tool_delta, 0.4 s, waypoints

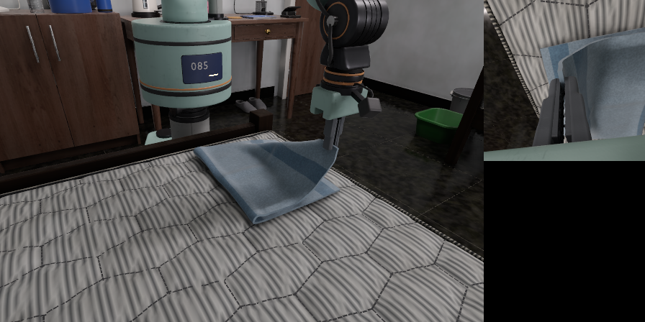R 171 265 497, 0 100 0, -86 0 -52, 3. Camera 914, 1 50 87, 100 -2 0

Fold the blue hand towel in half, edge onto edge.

R498476552500500500497
